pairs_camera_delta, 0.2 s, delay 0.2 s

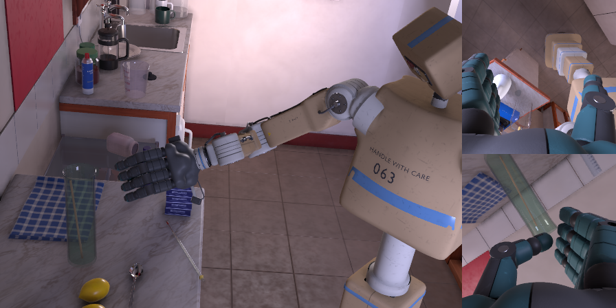R -259 71 1593, -95 31 8, -10 -7 -99, 9, tips 0 9 166, 43 44 184, 14 44 184, -14 44 184, -43 44 184. L 566 132 1132, -9 86 50, -71 -40 57, 156, tips 0 97 180, 43 -93 183, 14 -93 183, -14 -93 183, -43 -93 183. Camera 1166, 10 -86 -50

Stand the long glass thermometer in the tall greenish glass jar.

R: position x=+62 y=+72 z=+42 rotation rx=-9.3 ry=+8.7 rz=-9.8 grip=+1 thumb thumb_x=+0 thumb_y=+0 thumb_z=+0 index index_x=+0 index_y=+0 index_z=+0 middle middle_x=+0 middle_y=+0 middle_z=+0 ring ring_x=+0 ring_y=+0 ring_z=+0 little little_x=+0 little_y=+0 little_z=+0 | L: position x=+1 y=+0 z=+0
